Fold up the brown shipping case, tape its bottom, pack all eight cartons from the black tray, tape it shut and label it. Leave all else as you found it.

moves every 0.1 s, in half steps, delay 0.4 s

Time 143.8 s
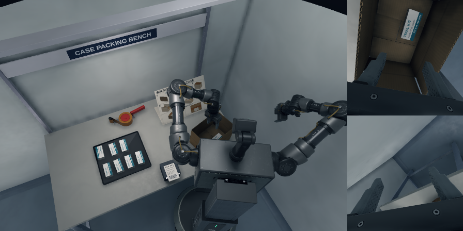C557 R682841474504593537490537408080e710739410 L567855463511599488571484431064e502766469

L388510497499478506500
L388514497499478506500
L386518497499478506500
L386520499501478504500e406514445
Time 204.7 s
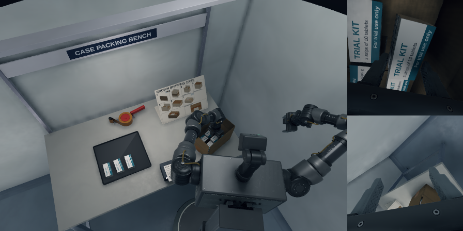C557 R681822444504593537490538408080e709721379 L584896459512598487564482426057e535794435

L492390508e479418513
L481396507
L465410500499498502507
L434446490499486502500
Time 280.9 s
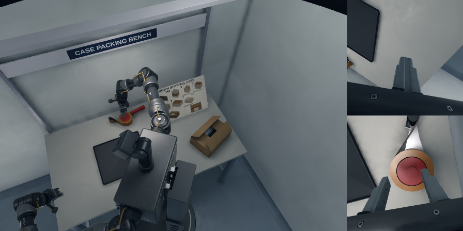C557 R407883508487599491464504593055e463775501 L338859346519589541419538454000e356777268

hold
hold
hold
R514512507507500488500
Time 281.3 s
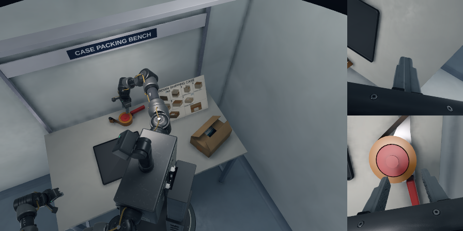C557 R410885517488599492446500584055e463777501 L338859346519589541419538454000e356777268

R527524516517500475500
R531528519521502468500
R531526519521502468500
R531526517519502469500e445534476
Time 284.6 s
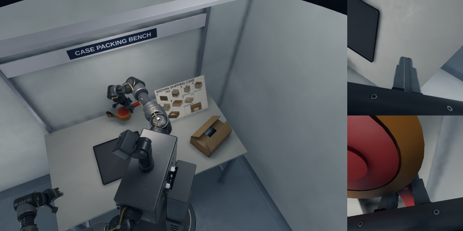C557 R422884524531593520447500585022e444781494 L338859346519589541419538454000e356777268

R467462465487532522500e524472513
R462464462487532522500e521472511
R458466457486534520500e521478509 Le500504500
R458466455486534520500
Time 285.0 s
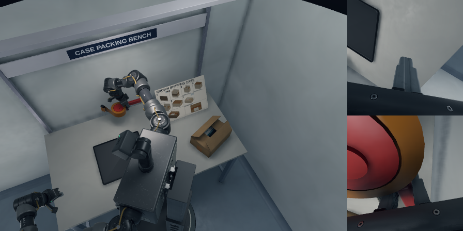C557 R416872518525596509463501593022e449774496 L338859346519589541419538454000e356777268

R458464457487532522500
R459464459487532522500
R461464458487532522500
R459464459487532522500
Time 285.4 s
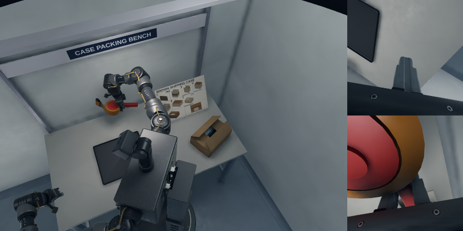C557 R409866510514599498483505598022e451770498 L338859346519589540419538454000e356777268

R457464459487532522500
R459466459481532517500
R461466458477530514500
R459466461474528512500
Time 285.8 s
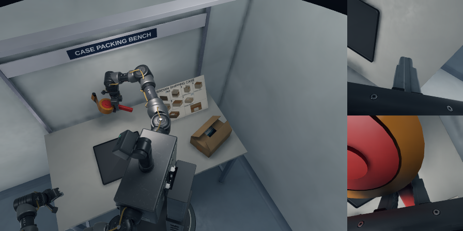C557 R401859502497599488505512599022e457769500 L338859346519589541419538454000e356777267

R461466460474528511500
R461466458474528511500
R461466458474530511500
R461464458474530511500
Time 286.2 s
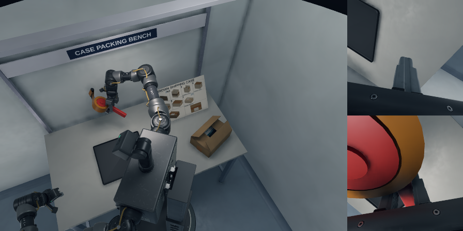C557 R392853493483596477525527593022e462769501 L338859346519589541419538454000e356777267

R463464460474528511500
R463462460474528512500
R462462462476528512500
R461462460476528510500
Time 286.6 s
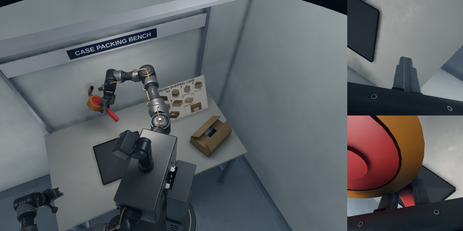C557 R384847485471589464542545579022e464770502 L338859346519589541419538454000e356777267

R461464460474528511500
R461464458471526509500
R461462460469524508500
R462464462468520504500
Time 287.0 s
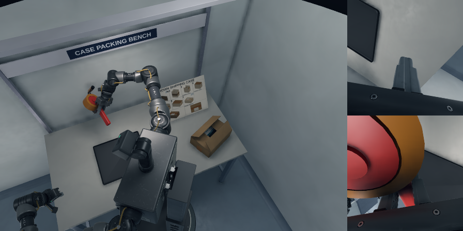C557 R375838475456578455553563556022e467773502 L338859346519589541419538454000e356777267

R464464462466516502500
R463464460466516502500
R461460460466516504500
R463460458466516504500
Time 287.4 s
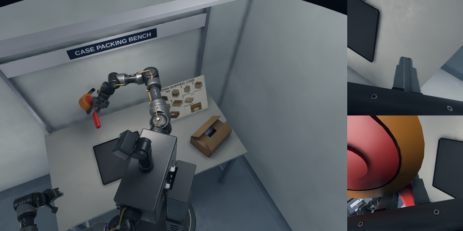C557 R368832468445566449558574533022e469776502 L338859346519589541419538454000e356777267

R463460460464516503500
R463460460464516503500
R459456459466516502500
R456456455466516502500
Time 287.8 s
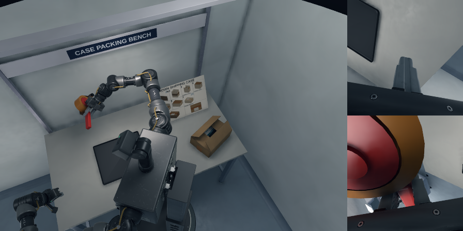C557 R359825460438551440560580506022e467779501 L338859346519589541419538454000e356777267

R456454453466516502500e479524489
R458456453464514503500e476526487
R460458456464512503500e474528486
R466462461463508501500
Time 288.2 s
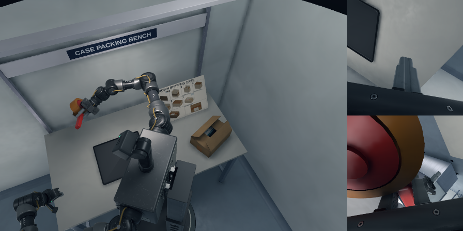C557 R350816450430533436559577475022e463786499 L338859346519589541419538454000e356777267

R471464464463502501500
R472466468463498501500
R470466468461498501500
R470464468461500501500
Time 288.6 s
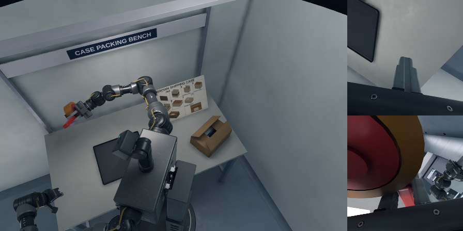C557 R341807441425515436556566450022e457792496 L338859346519589541419538454000e356777267

R470464468463500501500
R470464470461498501500
R470466468461498501500
R470464468461498499500
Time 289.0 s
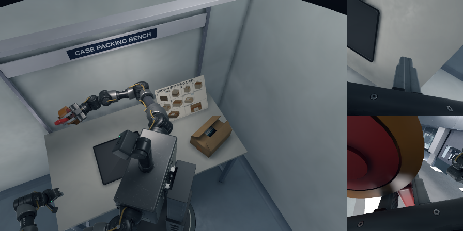C557 R335801434425496434556549434022e451800491 L338859346519589541419538454000e356777267

R469462466461500499500
R467462465461500501500
R467464465463500501500
R478476479477500499500
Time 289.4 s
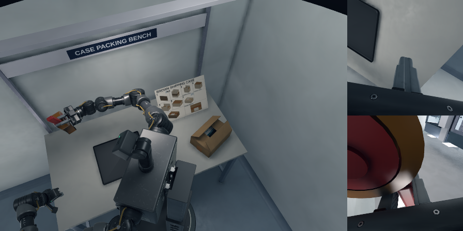C557 R329795429426480436557531424022e446807486 L338859346519589541419538454000e356777267

hold
R502496501500500502500
hold
hold
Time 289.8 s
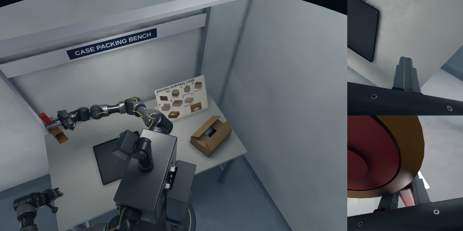C557 R322788422426463443558508419022e437816475 L338859346519589541419538454000e356777267

B498500498
B492500492
B483500482
B474501472
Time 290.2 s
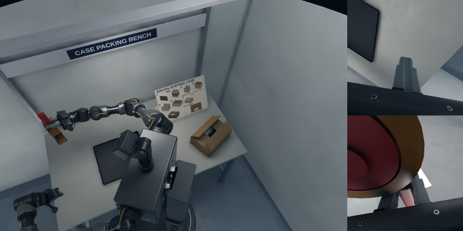C557 R322787422426463444558508419022e437816474 L338859346519589540419538454000e356777267

R515490502 L511494502 B465501463
R513492503 L509494504 B457502457
B451502451
R503496497 B444503444
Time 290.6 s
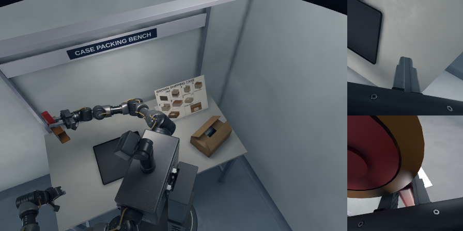C557 R328788426424463446555508417022e443816474 L342860350521589540418538457000e357777270

B440503439
B436504434
B433504431
B432504431
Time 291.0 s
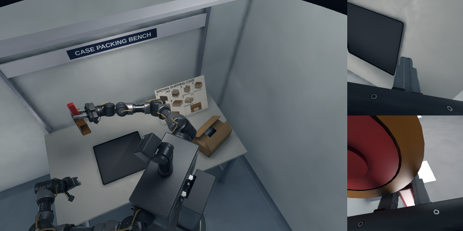C557 R361788441418463457543508410022e479816473 L364859364526589536413538469000e366777281

R501496496 B431505430
L499500496 B432505430
B434504434
B438504439
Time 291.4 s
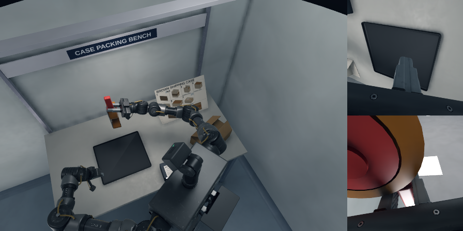C557 R418787454410463477521508403022e544816456 L402859378533590530408538490000e387777298

B442504441
R494500499 B447503447
R496498499 B455502456
B462502462
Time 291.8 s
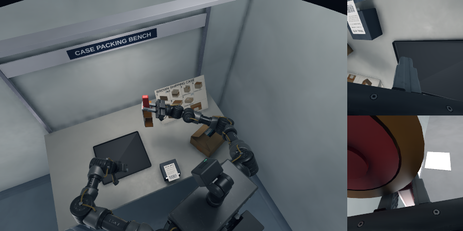C557 R470787454407463496500509400022e593816430 L439859383539590522408537509000e407777308

L494502501 B469502468
R494500501 L496502501 B478501479
B487501489
R490500500 L494502499 B497501494
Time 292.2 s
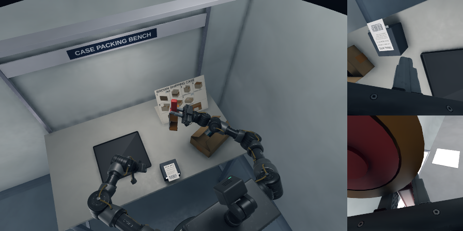C557 R502787448408463509487509401022e618816411 L462859382541590517410537521000e419777312

B507501489
B516500476
R502502508 L501502506 B525500459
R510502508 B534499447
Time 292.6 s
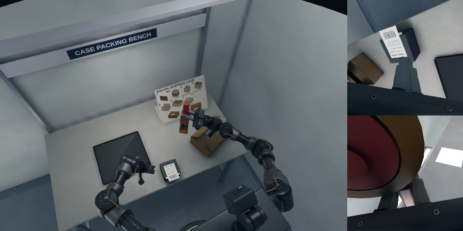C557 R515787444408463514482509402022e632816398 L472859380542590515411537526000e426777313

L508500506 B541498436
R505500505 B547497428
B551497425
B553496423
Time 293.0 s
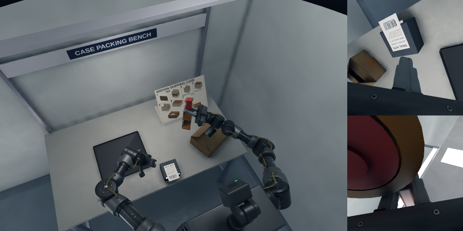C557 R523787454409463520475509404022e636816400 L475859393543589512413538533000e426777326

B552496422
R506498499 B550496426
B547496433
R501494494 B542497440
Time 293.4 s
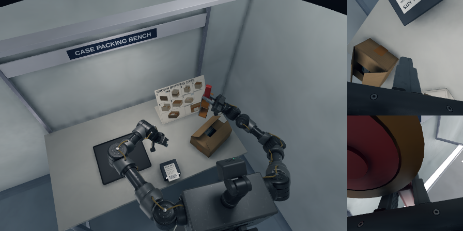C557 R559787483417463541453509412022e657816402 L498859435545589501424538552000e436777384

B534498452
R492494494 B525498464
L494496493 B516498476
R494492491 B507499491
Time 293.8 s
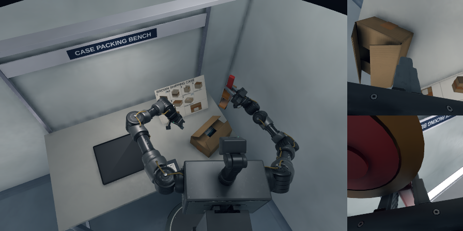C557 R592788498426463556437508423022e671816401 L523859462544589492435538565000e449777419

R494492493 L494496493
hold
hold
hold
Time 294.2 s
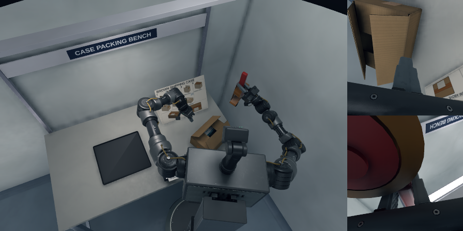C557 R610788504432463563430508429022e681816399 L538859475543590488441538572000e463777444

R502500501
hold
L500498498
hold
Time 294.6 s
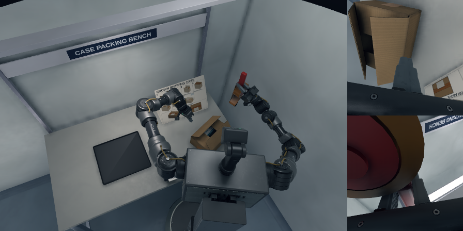C557 R608787503431463563430509429022e680816399 L536859474543589489441538571000e462777443

hold
hold
R500504500 L505492497508514500540 B500500500
R500510500 L509486494516528500540
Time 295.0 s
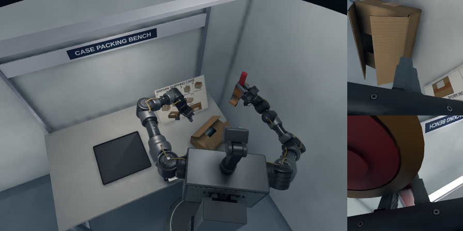C557 R608787503432463563430509429022e680816399 L537859474543589488441538571000e462777443

R500512498 L511482493522534499540
R500512498 L509482494522534499540
R500512498 L507482494520534499540
R500512500 L509484494520534499540
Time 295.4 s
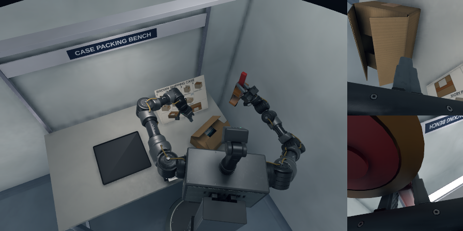C557 R608789503431463563430509429022e680817399 L537858474542590490448534579005e462776443

R500512500 L511486493520534499540
R500510500 L509486496522534499540
R500510500 L509486496522534499527
R500510500 L509486494520534499500
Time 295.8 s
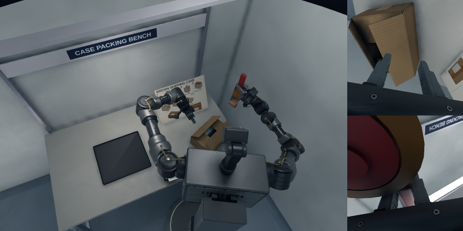C557 R608792503432463563430509429022e679818399 L539854473541591493470521593062e462772443

R498512499 L509488494520534499500e502478501
R498512499 L509488494520534499500
R500512500 L512488491521534501500
R500512500 L516486490521534503500
